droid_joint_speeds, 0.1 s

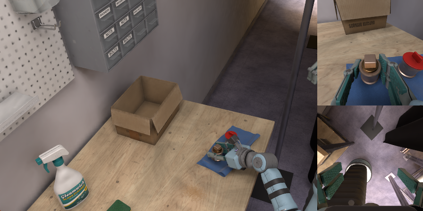R joints 70 0 45 0 -115 0, 553 -212 1054, 0 0 -100, 0 -100 0, 120. L joints -8 10 117 -19 -54 -148, 452 327 940, 82 33 -47, 38 -93 0, 42. Torso joints 417. Camera -279 694 1855, 75 -17 -64, -30 -95 -10

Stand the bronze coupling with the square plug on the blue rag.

[0.00, 0.00, 0.01, 0.00, 0.00, 0.00, 0.00, -0.01, -0.03, -0.07, -0.04, 0.08, 0.02, 0.73, 0.000]
